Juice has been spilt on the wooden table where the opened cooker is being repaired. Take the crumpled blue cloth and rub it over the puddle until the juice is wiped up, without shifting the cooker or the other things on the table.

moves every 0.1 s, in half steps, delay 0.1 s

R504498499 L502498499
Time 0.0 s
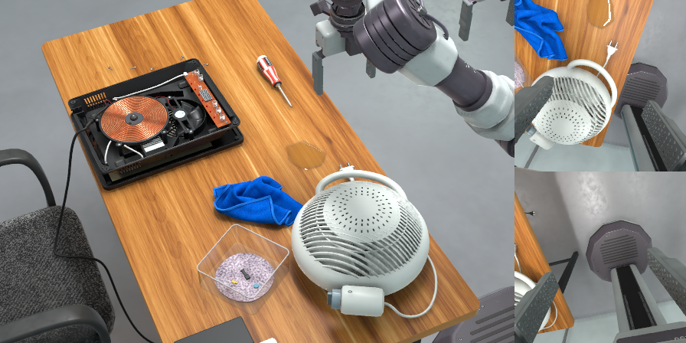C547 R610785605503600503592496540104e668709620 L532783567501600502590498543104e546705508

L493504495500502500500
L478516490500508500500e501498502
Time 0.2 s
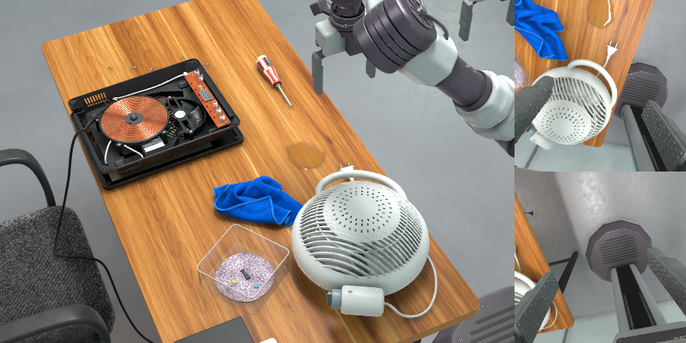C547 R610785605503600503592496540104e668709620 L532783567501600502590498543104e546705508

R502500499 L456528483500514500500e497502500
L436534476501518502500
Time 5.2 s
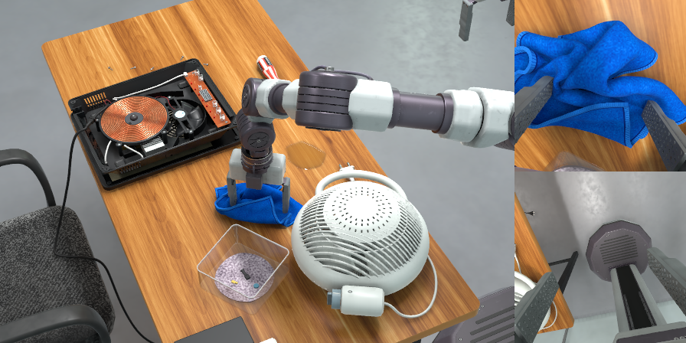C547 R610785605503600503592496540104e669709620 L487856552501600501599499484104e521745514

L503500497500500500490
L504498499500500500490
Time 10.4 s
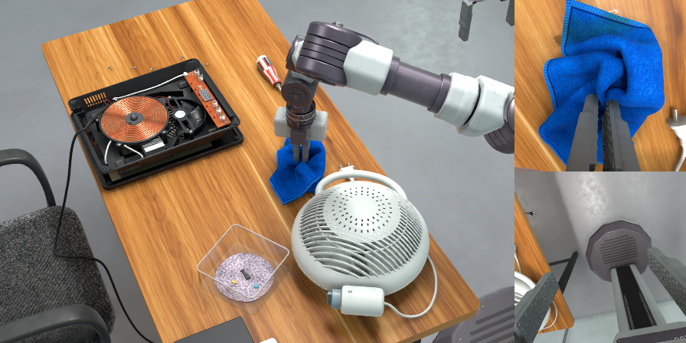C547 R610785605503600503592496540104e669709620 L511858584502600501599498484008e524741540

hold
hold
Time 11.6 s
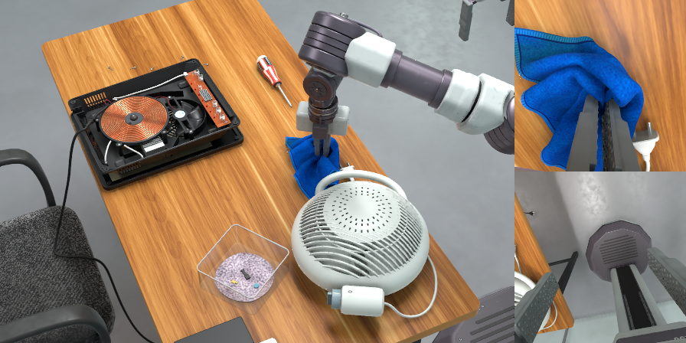C547 R610785605503600503592496540104e668709620 L523859592502600500599498483008e526741549

L470500548
L457500533
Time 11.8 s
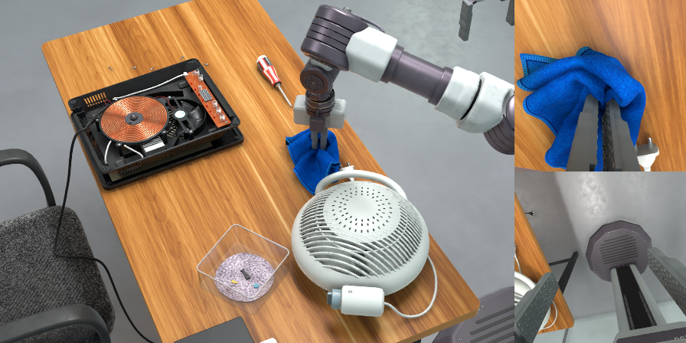C547 R610785605503600503592496540104e668709620 L521859596502600500599498483008e527741551

L449500515
L448500495
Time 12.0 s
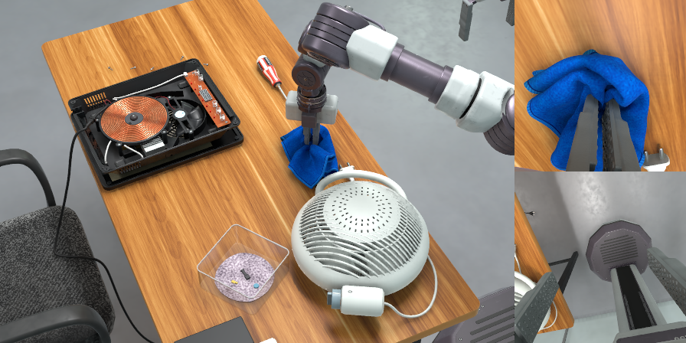C547 R610785605503600503592496540104e668709620 L515859599502600501599498483008e528743555

L455500473
L467500457
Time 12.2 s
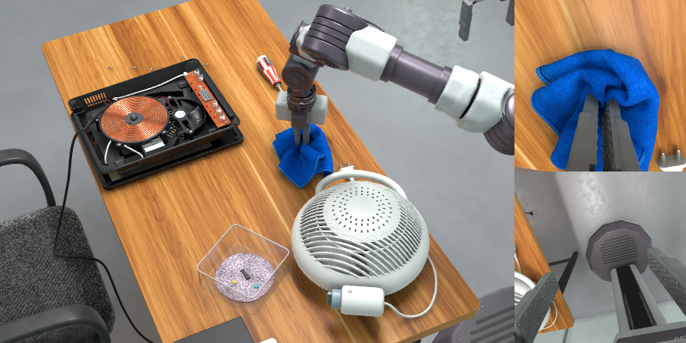C547 R610785605503600503592496540104e668709620 L510859597502600501599498483008e527744553

L484500445
L502500442
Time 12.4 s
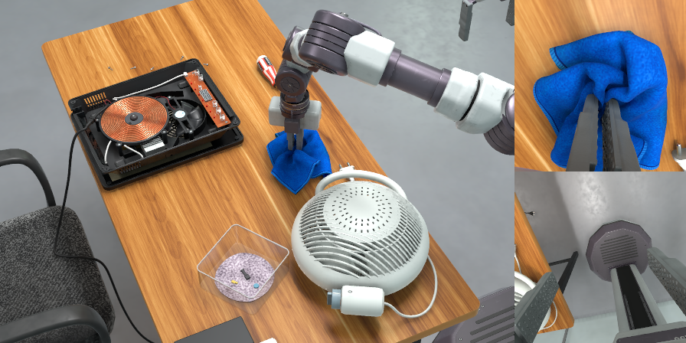C547 R610785605503600503592496540104e668709620 L508859594502600501599498483008e526744551

L519500443
L536500453
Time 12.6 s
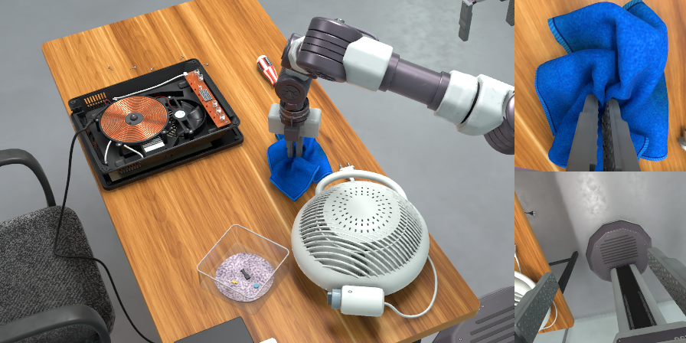C547 R610785605503600503592496540104e668709620 L508859588502600501599499483008e525743546

L548500466
L555500484
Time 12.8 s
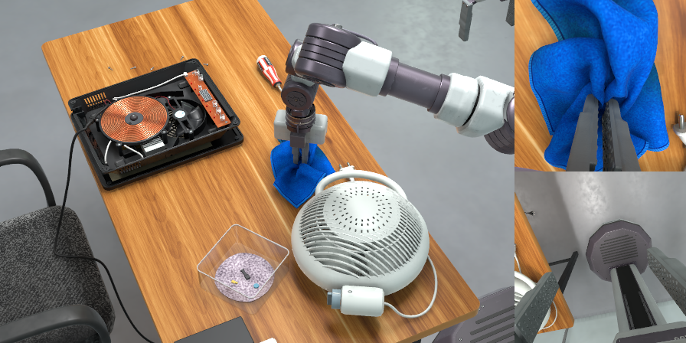C547 R610785605503600503592496540104e668709620 L513859583501600501599499483008e524742540

L556500504
L549500526
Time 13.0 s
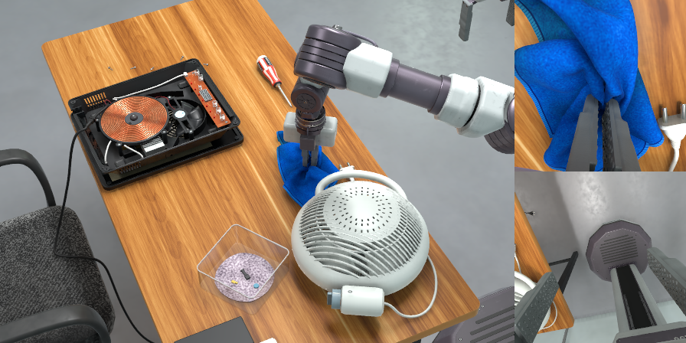C547 R610785605503600503592496540104e669709620 L517859582501600501599499483008e524742539

L535502543
L518500554
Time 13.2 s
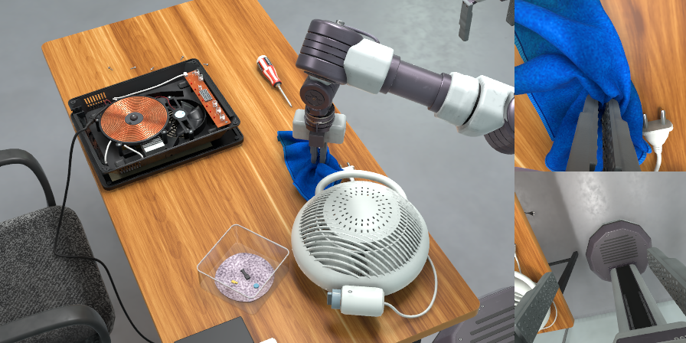C547 R610785605503600503592496540104e668709620 L522860587501600501599499483008e525741545

L499500554
L480500553
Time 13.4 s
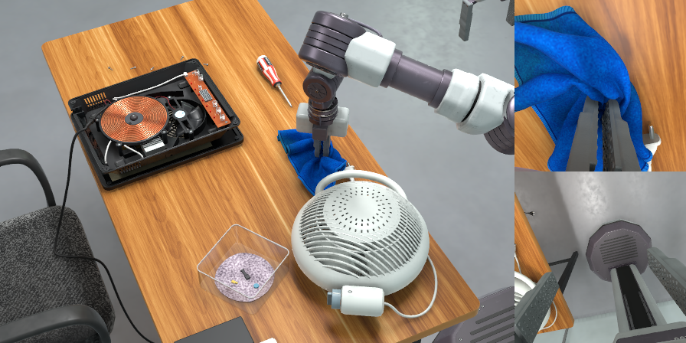C547 R610785605503600503592496540104e668709620 L523860592502600500599498483008e527742550

L465500542
L455500524
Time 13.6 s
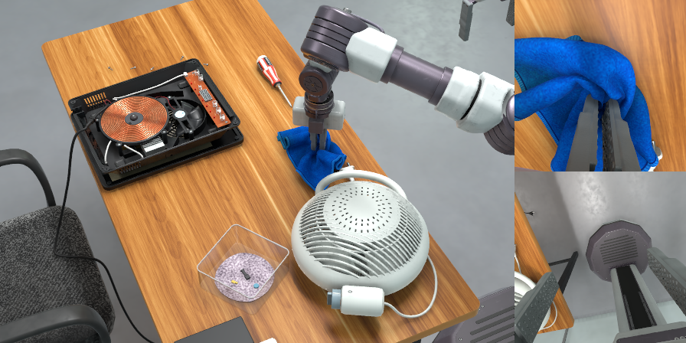C547 R610785605503600503592496540104e668709620 L519860597502600500599498483008e528742553

L447500504
L453500480
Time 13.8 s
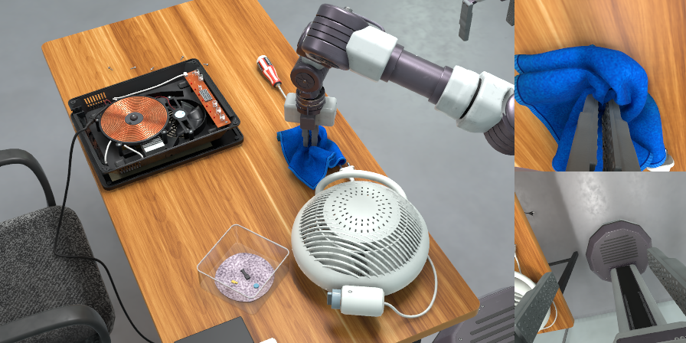C547 R610785605503600503592496540104e668709620 L514860598502600501599498483008e527743554

L466500461
L486500451
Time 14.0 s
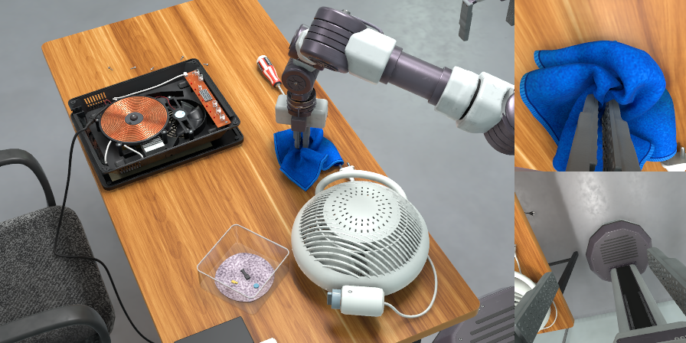C547 R610785605503600503592496540104e668709620 L510860595502600501599498483008e526744551

L505502448
L521500455
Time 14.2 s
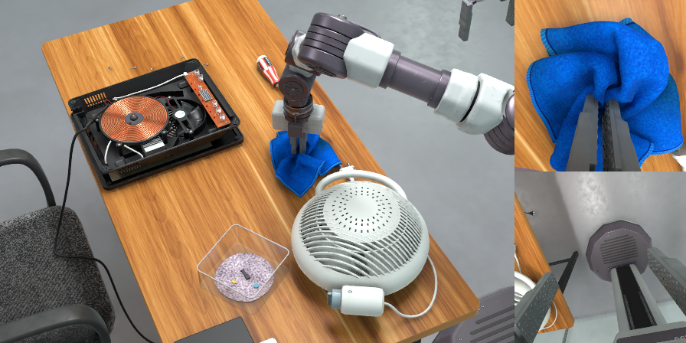C547 R610785605503600503592496540104e668709620 L510860591502600501599498483008e526743549

L533500465
L538502483
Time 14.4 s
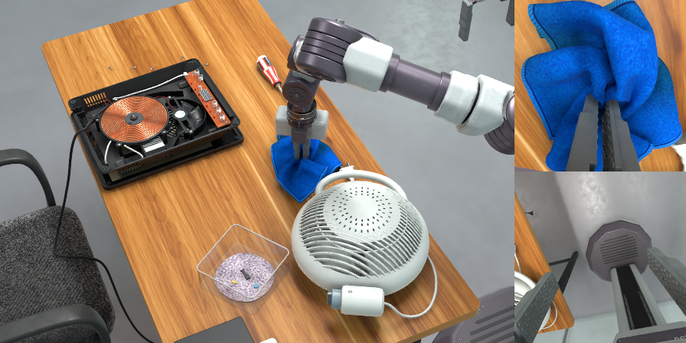C547 R610785605503600503592496540104e668709620 L513860587501600501599499483008e524742544

L535502501
L529500515
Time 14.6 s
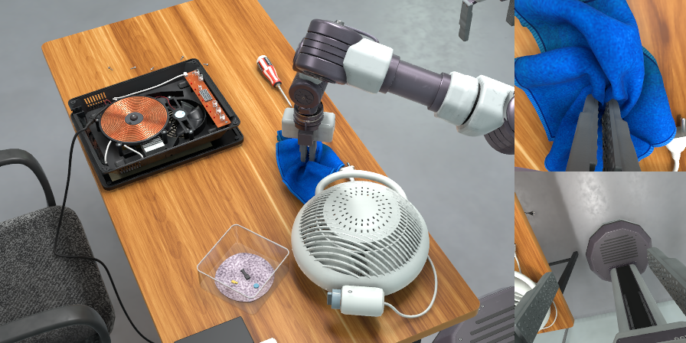C547 R610785605503600503592496540104e668709620 L517860586501600501599499483008e525742544

L518500524
L507502529
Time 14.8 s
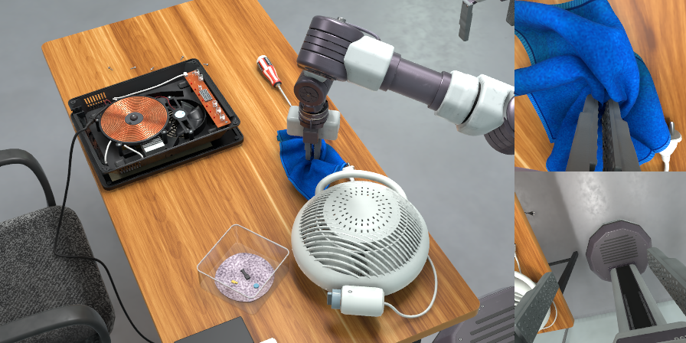C547 R610785605503600503592496540104e668709620 L518860589501600501599499483008e525742546

L494502529
L490502519
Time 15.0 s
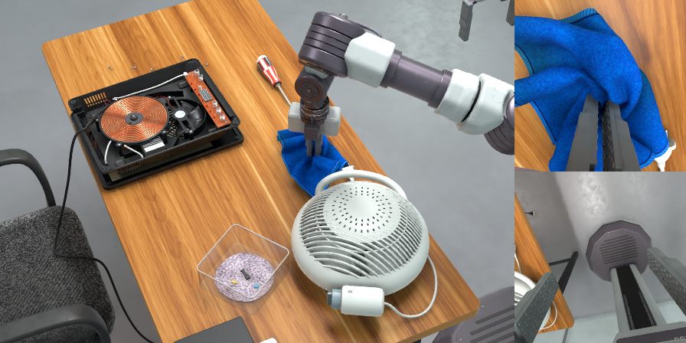C547 R610785605503600503592496540104e668709620 L518860592502600500599498483008e526742549

L492500509
hold
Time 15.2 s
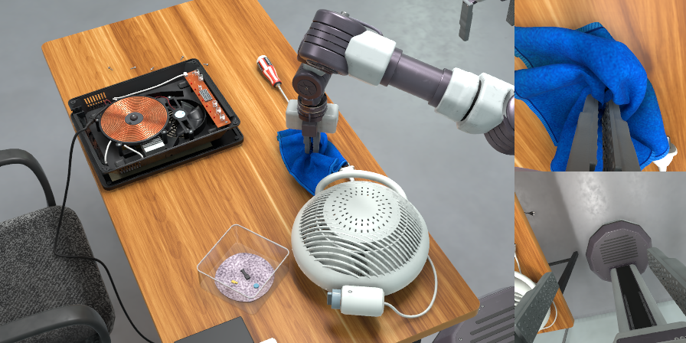C547 R610785605503600503592496540104e668709620 L517860593502600501599498483008e526742550

hold
hold
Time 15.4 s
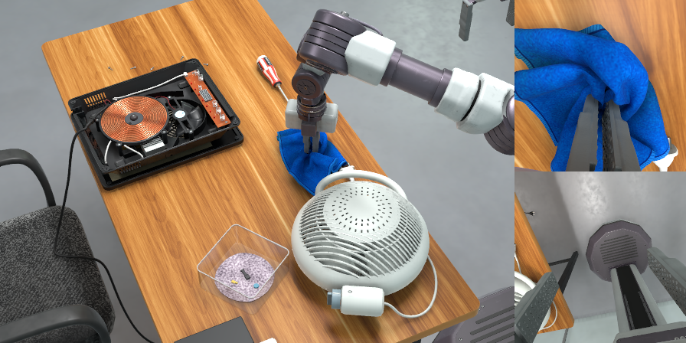C547 R610785605503600503592496540104e668709620 L517860593502600501599498483008e526742550

hold
L500480497
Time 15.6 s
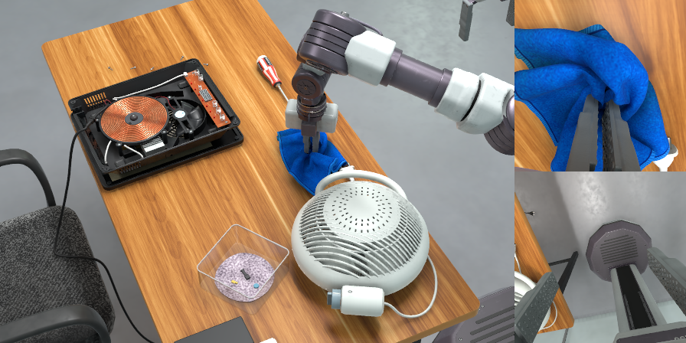C547 R610785605503600503592496540104e668709620 L517860593502600501599498483008e526742550

L498460494
L496438490
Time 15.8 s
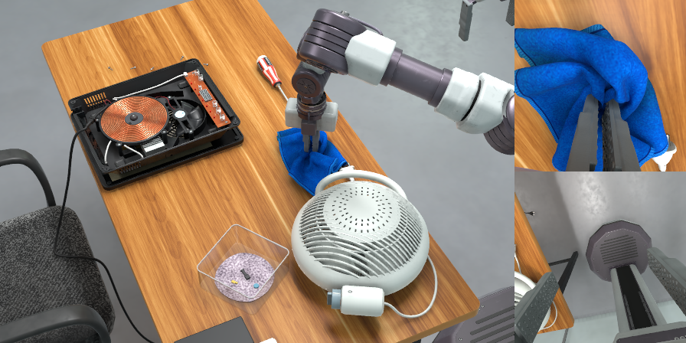C547 R610785605503600503592496540104e668709620 L517856593502600501599499483008e526740548

L497424484
L489410478
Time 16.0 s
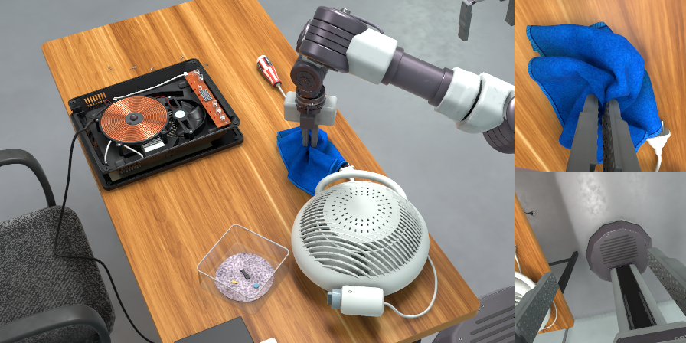C547 R610785605503600503592496540104e668709620 L516851592502600501599499483008e527738546

L479408467
L465420451
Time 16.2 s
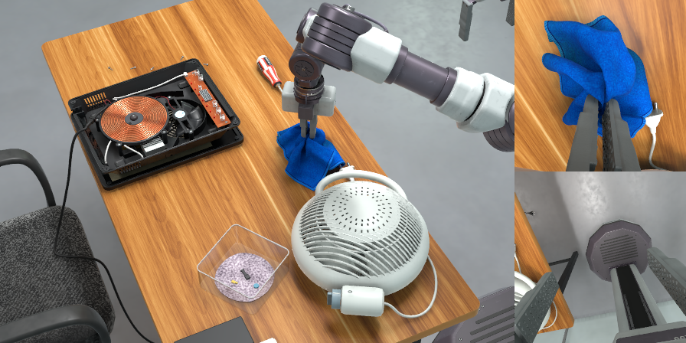C547 R610785605503600503592496540104e669709620 L514840588502600502599499483008e528731539

L453440435
L444466421
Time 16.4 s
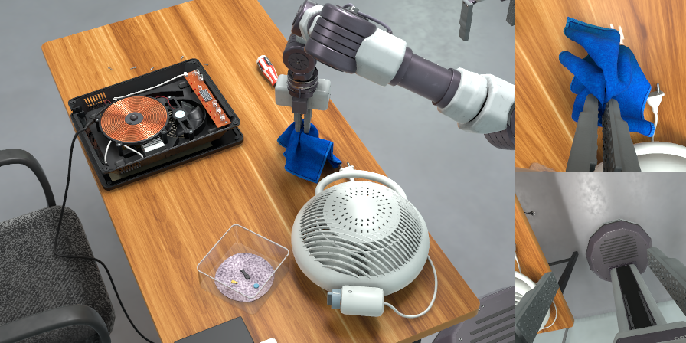C547 R610785605503600503592496540104e668709620 L511834584502600502599498483008e528729535

L439482415
L440496414498498501500
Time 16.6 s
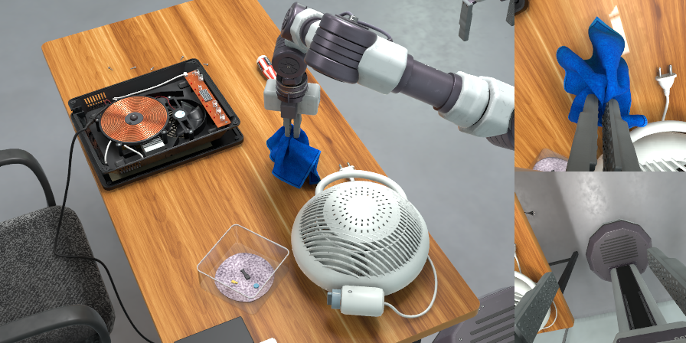C547 R610785605503600503592496540104e668709620 L505832576502600502599498483008e528728528

L443502414
L447518419
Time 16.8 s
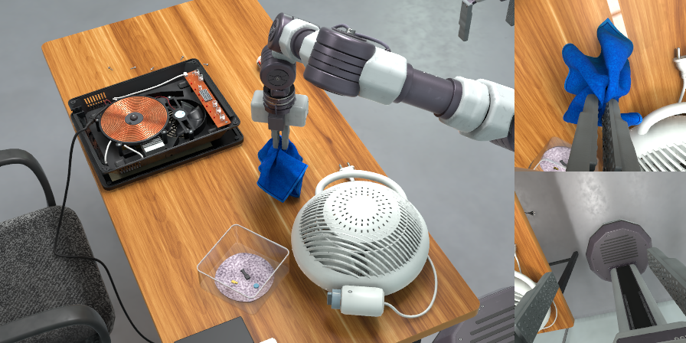C547 R610785605503600503592496540104e669709620 L497832565502600502599498484008e527730518

L450534424
L454558439
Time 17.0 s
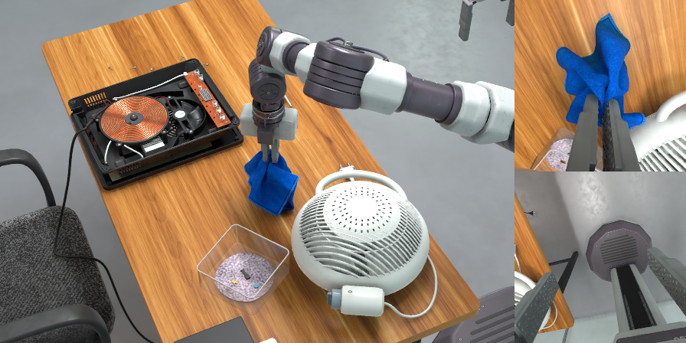C547 R610785605503600503592496540104e669709620 L493834559502600501599498484008e526731515

L463574452
L476578470
